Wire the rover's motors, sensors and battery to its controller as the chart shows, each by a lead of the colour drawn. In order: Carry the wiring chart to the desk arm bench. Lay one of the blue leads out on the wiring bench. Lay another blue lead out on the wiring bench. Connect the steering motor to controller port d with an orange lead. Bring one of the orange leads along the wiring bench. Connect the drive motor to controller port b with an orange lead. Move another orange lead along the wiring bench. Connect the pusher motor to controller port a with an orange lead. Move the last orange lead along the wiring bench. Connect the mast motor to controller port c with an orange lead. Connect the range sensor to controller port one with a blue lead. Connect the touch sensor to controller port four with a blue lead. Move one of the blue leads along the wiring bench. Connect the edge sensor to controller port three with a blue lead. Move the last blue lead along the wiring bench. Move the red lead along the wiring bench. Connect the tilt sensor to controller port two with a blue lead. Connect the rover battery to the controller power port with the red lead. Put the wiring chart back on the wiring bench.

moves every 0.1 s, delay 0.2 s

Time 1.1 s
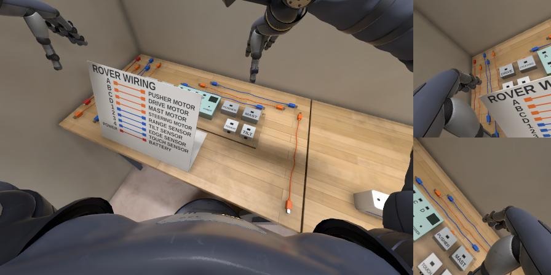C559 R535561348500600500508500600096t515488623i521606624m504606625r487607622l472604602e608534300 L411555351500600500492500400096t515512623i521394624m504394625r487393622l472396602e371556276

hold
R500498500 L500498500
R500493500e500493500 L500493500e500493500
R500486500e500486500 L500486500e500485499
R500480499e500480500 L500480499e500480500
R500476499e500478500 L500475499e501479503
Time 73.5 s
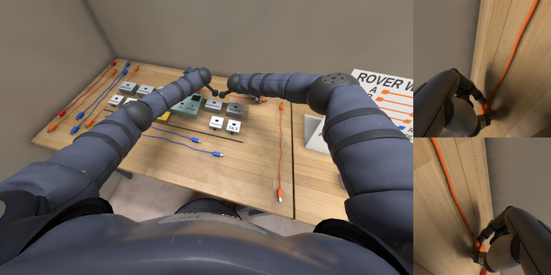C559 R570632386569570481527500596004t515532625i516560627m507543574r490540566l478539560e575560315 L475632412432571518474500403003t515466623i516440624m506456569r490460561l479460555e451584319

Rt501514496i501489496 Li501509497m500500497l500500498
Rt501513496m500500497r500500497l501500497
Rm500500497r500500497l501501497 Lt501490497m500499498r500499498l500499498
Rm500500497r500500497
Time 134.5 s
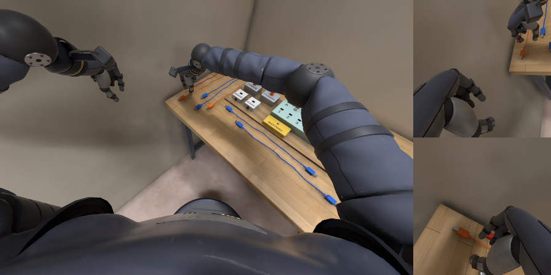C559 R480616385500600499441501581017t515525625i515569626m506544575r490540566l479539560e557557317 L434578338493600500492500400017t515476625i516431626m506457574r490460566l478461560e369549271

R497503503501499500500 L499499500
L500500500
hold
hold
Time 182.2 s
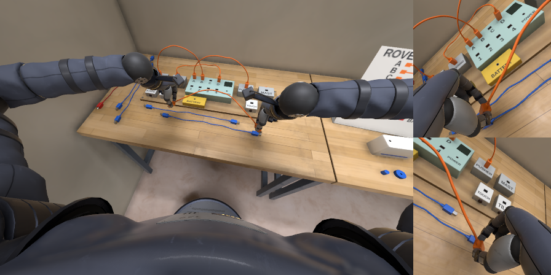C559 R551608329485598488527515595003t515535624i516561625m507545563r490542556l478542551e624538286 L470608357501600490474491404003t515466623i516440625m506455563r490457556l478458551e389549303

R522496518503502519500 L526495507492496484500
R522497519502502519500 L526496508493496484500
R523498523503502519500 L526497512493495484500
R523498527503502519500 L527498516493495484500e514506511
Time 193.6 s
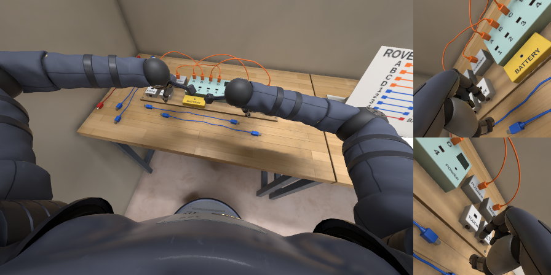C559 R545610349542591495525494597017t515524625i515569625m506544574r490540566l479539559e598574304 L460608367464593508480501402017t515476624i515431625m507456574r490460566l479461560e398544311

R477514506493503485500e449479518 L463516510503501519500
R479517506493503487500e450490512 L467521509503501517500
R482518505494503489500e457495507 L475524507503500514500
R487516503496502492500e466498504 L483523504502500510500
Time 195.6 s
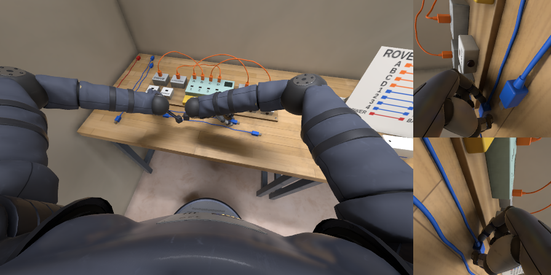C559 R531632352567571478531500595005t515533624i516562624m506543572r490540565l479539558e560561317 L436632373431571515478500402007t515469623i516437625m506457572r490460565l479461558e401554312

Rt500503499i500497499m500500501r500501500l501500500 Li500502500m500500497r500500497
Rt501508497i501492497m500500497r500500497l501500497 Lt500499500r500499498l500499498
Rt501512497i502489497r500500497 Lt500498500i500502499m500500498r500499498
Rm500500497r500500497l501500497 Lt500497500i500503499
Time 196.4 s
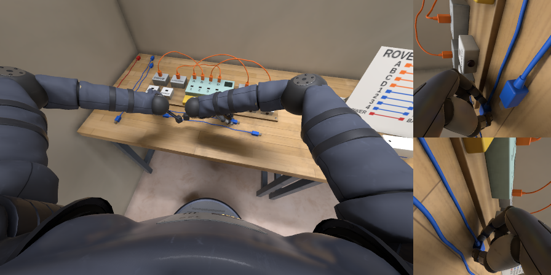C559 R531632352567571478531500595003t515535624i516561625m507544569r490540561l479539555e560561317 L436632373431571515478500402005t515467624i516439625m506456567r490459560l479460554e401554313

R500487500501500505500t501515495i502485495m500500497r500501497l500501498 L499487500498499495500t501495499i501505499m500499499r499499499l500499499
R499475500502500510500m500500497 L498475501496499490500t501494499i501506499m500499498r499499498
R497470500502501515500t502516495i503485495l500501499 L497470500495498486500t501493498i501507498m500499498l500499498
R494471500502501517500t502516494m500501498r499501499l500501499e526482499 L495472500495498484500t500495498i500506498m500500498r500499498e478483482
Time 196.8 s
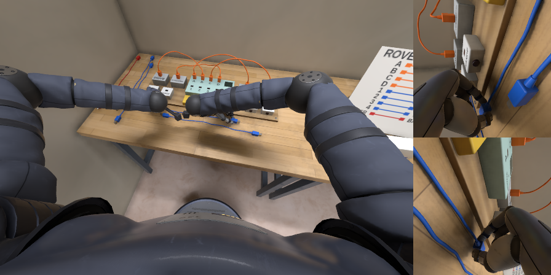C559 R531628352563574478531501595002t515535624i516560625m507544565r490541558l479540553e562560316 L435628373434574513479499402004t515467624i516439625m506456566r490458559l478459554e400553311

R492475501502501518500e523484498 L494477501495498483500t500494498i501507498
R491480502502501518500 L494481501494498482500
R491483502502502518500t502515495i502484494r500502499l500501499 L494484500494497482500
R490485502503502519500 L494485500494497482500
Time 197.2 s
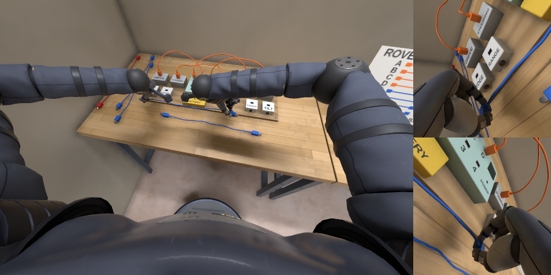C559 R527617352542589481532506595002t515535624i517561625m507545563r490542557l478541551e573551316 L434617373454589506481496402004t515467624i516440625m506456564r490457557l478459552e390546304

R490488501503501519500 L493488500494498482500
R490489501502501518500 L492491500494498482500
R489490502502501518500 L492492500494498483500
R488492502503501518500 L493493500494498483500e492499489
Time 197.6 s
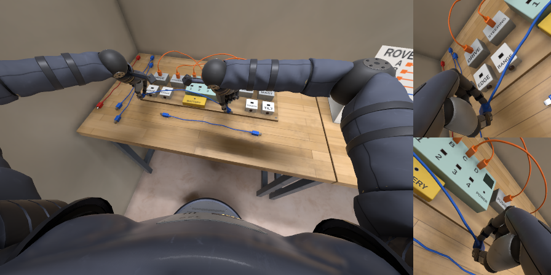C559 R522611353516597484531511594003t515535624i517561625m507545563r490543556l478542551e583551314 L432612373479598496483492402004t515467624i516440625m506456564r490457557l478459552e383544296

R489494501503501518500 L493495500494497482500
R489494502502501519500 L493495500494497482500
R488495502502501519500 L493497500494498483500
R487495503503501519500 L494496501494498483500
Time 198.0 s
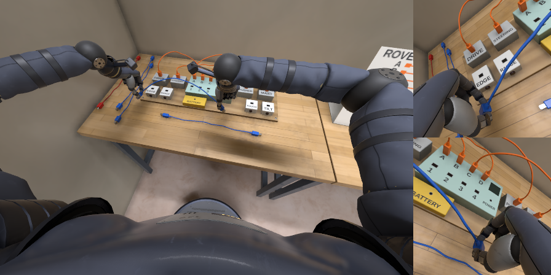C559 R516608354488599488529515594003t515535624i517561625m507545563r490543556l478542551e590554311 L430610372506599486484487402004t515467624i516440625m506456564r490457557l478459552e379545290

R487496504503502518500e512510493 L494497501494497482500
R486496506502502518500 L496497502494497482500
R484496508503501519500 L497498502494498482500
R484497510503501519500 L499499503495498482500
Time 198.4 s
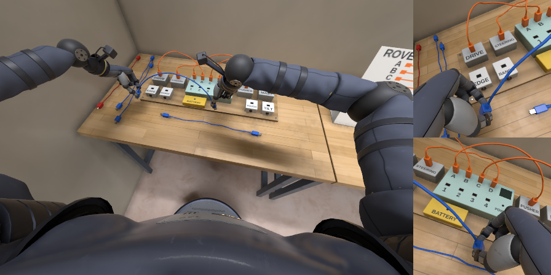C559 R508605356458591492526520594003t515535624i517561625m507545563r490543556l478542551e597561308 L428607373535591477484482403004t515467624i516440625m506456564r490457557l478459552e376549287

R482498514504501518500 L504500505495498482500
R479500520504501518500t503516494 L509501507495498483500
R475503530504501515500 L518504510497498486500
R473505539505501510500e474511509 L526507515499499489500t502493498e512508516
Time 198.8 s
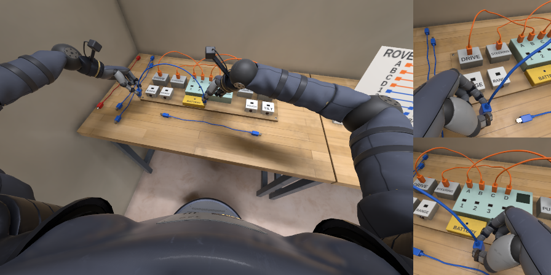C559 R500604362438578497522521595003t515535624i517561625m507545563r490543556l478542551e599567306 L430607374556578473481480404004t515467624i516440625m506456564r490457557l478459552e377552288

R474507545506500505500e467505513 L532509519503500493500
R479509546506500501500e464502513 L533509522506499497500
R485509544508500499500e467502510 L529509523507499499500
R491507540510501498500e471501508 L524507524509500498500t501491498i501508498l500500499
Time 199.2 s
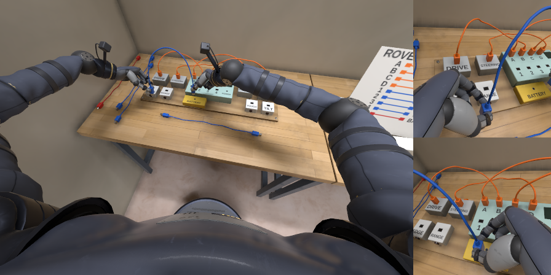C559 R488607381428570502519517597002t516535624i517561625m507545563r490543556l478542551e584572310 L444610382567570475480484403004t516467624i516440625m506456564r490457557l478459552e384558296

R496506533511501497500 L516506523510500498500t500490497i501510497m500499499r500500499
R500504525510501497500 L510504520509499498500t500492498i501508497
R501503514 L504502512506499499500t500494499i501506498r500499499
hold
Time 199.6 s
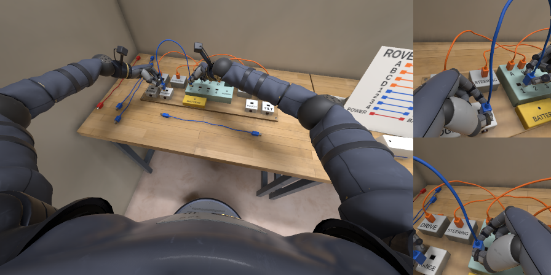C559 R485609395430571511520504598002t516535624i517561625m507545563r490543556l478542551e576573312 L451613392568571483480496402004t516466624i516440625m506455563r490457556l478459551e389562301

R500500500501500500500
Lt501493498
Rt503515495
hold
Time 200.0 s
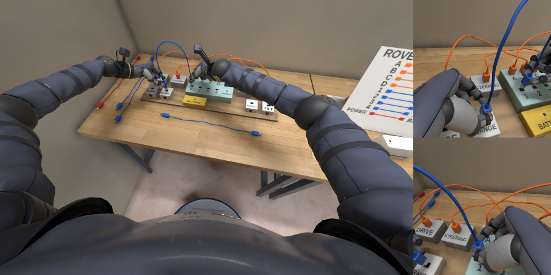C559 R486610398431571514520500598002t516535624i517561625m507545563r490543556l478542551e574573313 L452613394569571486480500402004t515467624i516440625m506455563r490457556l478459551e391564303

R501501499500501500500
R501503498500504499500 L500501499499500499500
R501504498501505499500 L501502499499500498500
R500503499 L501503500
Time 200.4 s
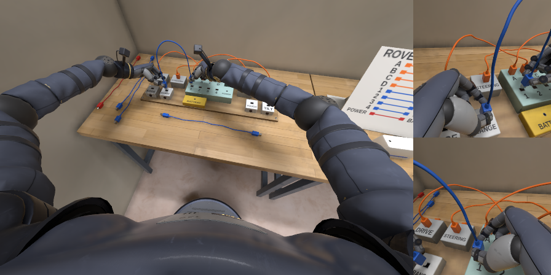C559 R486610398431571515521500598003t516535624i517561625m507545563r490543556l478542551e574574312 L452613394569571486480500402004t516466624i516440625m506455563r490457556l478459551e391564303

R501503500 L500504500
R501505500 L500505500
R500506500 L500506500
R499506500 L500506500
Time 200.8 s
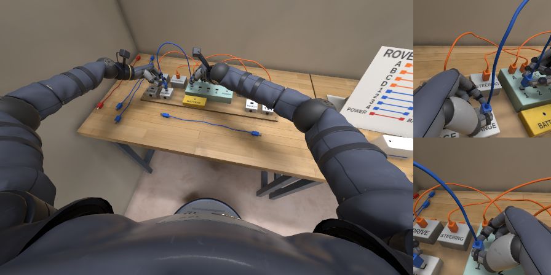C559 R486612397432571518525499597003t517535624i517561625m507545563r490543556l478542551e574576312 L452615394570570485480499402004t516466624i516440625m506455563r490457556l478459551e391565303

R500506500 L500505499
Lt500493498i501507498r500500501
R500504500 Lt500491497i501509497
Lt500489497i501511497r499500500
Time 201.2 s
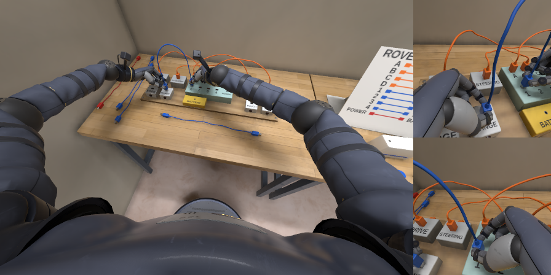C559 R486613398432571518525499597003t517535624i517560625m507545563r490543556l478542551e573577312 L452616394570570486480500402004t516466624i516440625m506455563r490457556l478459551e391566303

L500503500t500488496i501512496r500500499
R500505500499499500500t502523491i503477490l501499501 L500505500t501480492i503520492m500501501r500501500
R500509500499497500500t503532484i505468483 L500508499t503469486i506531485l501500501
R500512500499497499500t503533484 L500511499t504468484i507532483l501500500
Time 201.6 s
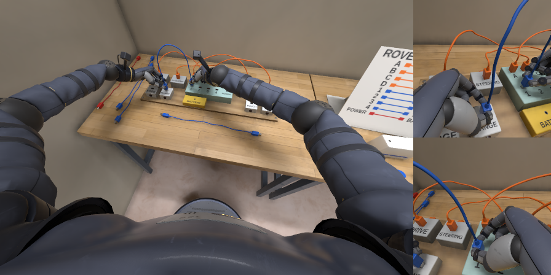C559 R486614398432571518525499597003t517535624i517560625m507545563r490543556l478542551e573577312 L452616394570570486480500402003t516466624i516440625m506455563r490457556l478459551e392566303

R500513499 L500512499i507533482m500499499r500499499
R500515499i506467483l500501500 L499514499t503468484
R500518499 L499517499i506533483
R499517500 L500518499
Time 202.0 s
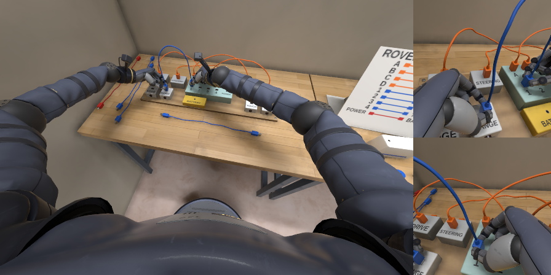C558 R486615398431571516522499598001t518536624i516560625m507545563r490543556l478541551e573577312 L452618395571569487481501402002t517464623i516440625m506455563r490457556l478459551e392568304

L500514499
hold
hold
R500507500499500499500t501530486i505470485 L500506499499500501500t501471487i504530485
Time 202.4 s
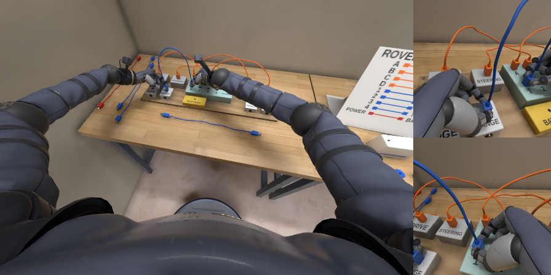C558 R486616399431570517522498598001t518536624i516560625m507545563r490543556l478542551e573578312 L452620395571569487481501402002t518464623i517440625m506455563r490457556l479459551e392569304

R500500500500500500500t500520492i503479492e504497501 L500500500500500500500t500480492i502521491
R500499500t500507498i501493498 L500499500t500493498i500508498
Rt501500500i500501500 Lt501500500i501499500
Rt501498500i500502500 Lt501501500i501498500
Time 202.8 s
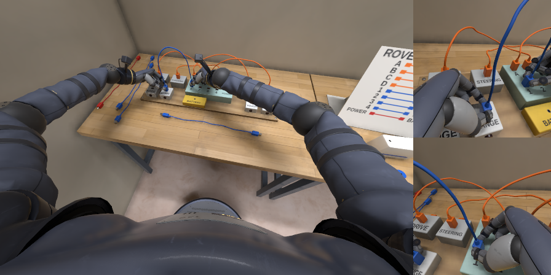C559 R486615397431570517522498598002t517535624i517561625m507545563r490543556l478542551e574577311 L452618394571569487481501402003t516465624i516440625m506455563r490457556l479459551e391568302

Rt501497500i500502500 Lt501502500i501497500
Rt501496500i500503500 Lt501504500i501497500
Rt500497500
Rt499496500i499501500m500499503r500499502l500499501 Lt500504500i500499500m500501503r500501502l500501501
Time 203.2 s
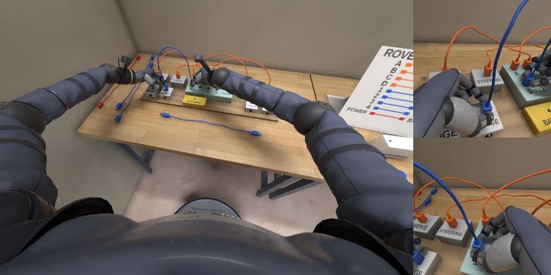C559 R486616397431570517522498598007t518533624i517564625m507545563r490543556l478542551e574577311 L452619394571569487481501402007t517467624i517436625m506455563r490457556l479459551e391568302

Rt498497500m500500506r500498505l501498505 Lt498503500i498499500m500501506r500500504l500502505
Rt498497500i499500500m500500506r500499504l500499503 Lr500501504
Rt498498500i499501500m500500503r500497504l501498503 Lm500500506r500503504
Rm499500502r500498504l501498503 Lt499501500m500499504r500503504l500500502
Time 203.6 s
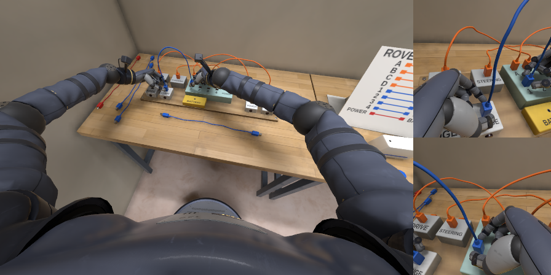C559 R486615397431570517522498598011t517528624i516566625m507544567r490542559l478541554e574577311 L452619394571569487481501402012t517472624i516434625m506456567r490457559l478460554e391568302

Rm499500502 Lm500500502r500501505
Rr500500502 Lm500500502l501500502
Rm500500502r500500502l500500502 Lr500500502
Rm500500502 L501500500m500500502r500500501l500500502
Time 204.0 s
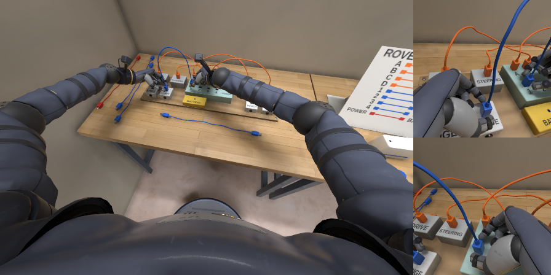C559 R486615397431570517522498598013t516527624i515567625m506544570r490540564l479538557e574577311 L452619394571569487481501402013t516473624i515434625m506456571r490460565l478461557e391568302

Rm500500502 Ll500500502
Rm500500502
Rm500500502 Lm500501501
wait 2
R512494495508500498500t500497500i500502500 L488494499508500498500t499503501i499497500e491501490
R521489487515500496500 L476488496515500497500e483508480
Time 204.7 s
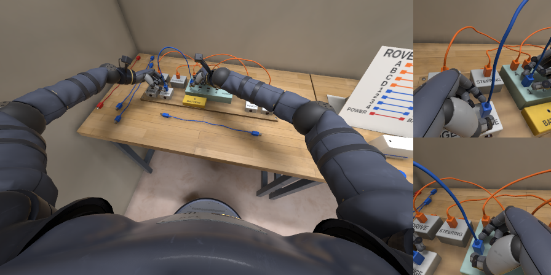C559 R486615397431570517522498598013t516527624i515567625m506543574r490540565l479538559e574577311 L452619394571569487481501402012t516473624i515434625m507457574r490460566l479461560e392568302

R516489474515500494500 L475488484517500500500i500497500e476510469
R503491462511500491500 L482491471515500504500i500499500
R494492457504502487500 L488493466510499511500
R490493456498503484500 L493494466505499516500
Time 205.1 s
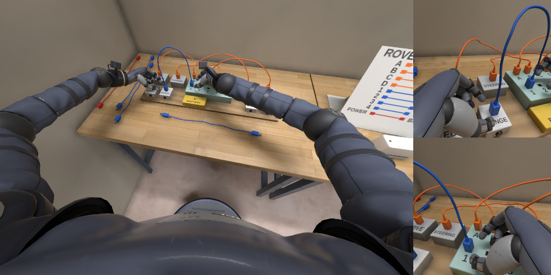C559 R492612392435571528521481596017t515524624i515569625m506544574r490540565l479538559e584581307 L445615391572569499481518404017t515476625i515431625m507457574r490460566l479461560e385571294

R491494460495503483500e491485510 L498494470502499517500
R495496464493502483500e489483511 L499495474501499517500
R501496469492502483500e490483510 L501496479501498517500
R507497473492503484500e491483509 L504498482501498517500
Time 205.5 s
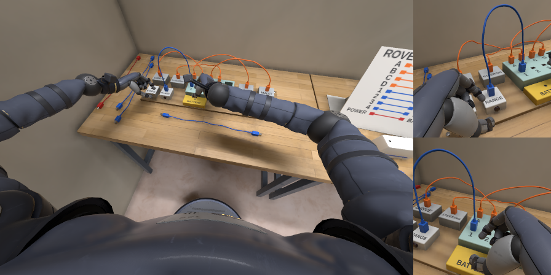C559 R490609374453582531520476595017t515524624i515569625m506544574r490540565l479538559e584580308 L441613378556582508478524406017t515476625i515431625m507457574r490460566l479461560e375561282

R513498476493503483500 L506498485501499518500
R519498477492503482500 L507499488501498519500
R523498478491503482500 L509499490502498519500
R527499480492503482500 L511500491502498519500
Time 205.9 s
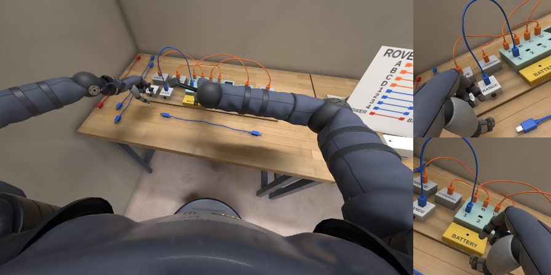C559 R494608362475594524519481596017t515524624i515569625m506544574r490540565l479538559e581573311 L441612369533594510474519405017t515476625i515431625m507457574r490460566l479461560e372553279

R531500482492503481500 L512501492502498519500
R534500484491503481500e505485502 L513502493502498519500
R536500485491503481500e506482502 L514503494502498520500
R537501485492503482500e508474502 L514503495501498520500
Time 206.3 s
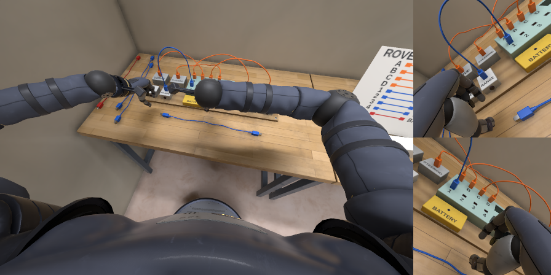C559 R507608353502599514519486597017t515524624i515569625m506544574r490540565l479538559e582568312 L444612365505599514472515405017t515476625i515431625m507457574r490460566l479461560e375553283

R539502486492503482500e506462503 L514503496501498519500
R539503487492504481500e504457502 L514504496502498519500e526500532
R539505487492504481500e500459501 L514505495502498520500e528498532
R538507487492503482500e497461500 L514506495502498520500
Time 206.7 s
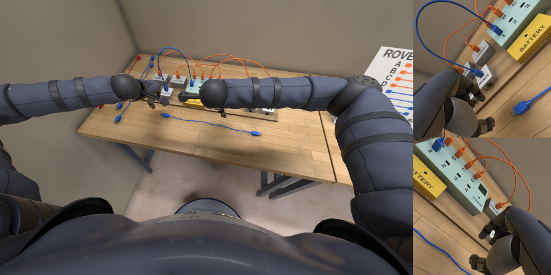C559 R526608345531595500521493597017t515524624i515569625m506544574r490540565l479538559e585552313 L450613363473595516472508404017t515476625i515431625m507457574r490460566l479461560e385553299

R538512487492503482500e492466500 L513509496501498519500
R537516487492504482500e487474501 L514510496501498519500
R531520489493504484500e488491502 L513511496502498517500e539502525
R524523492494503487500e491507504 L511512496502498514500e533502521
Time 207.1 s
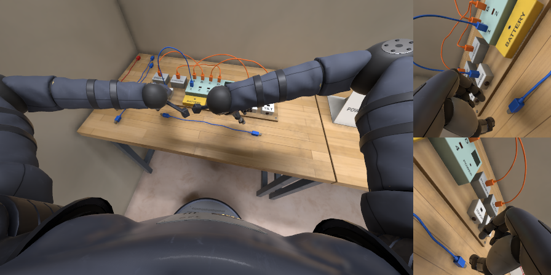C559 R541612340553584490524497597017t515524624i515569625m506544574r490540565l479538559e584540313 L454616361449584518473504404017t515476625i515431625m507457574r490460566l479461560e396554309

R515519495496501491500 L508509498501499510500
R506509497
R500501499500500499500 L500501499
hold
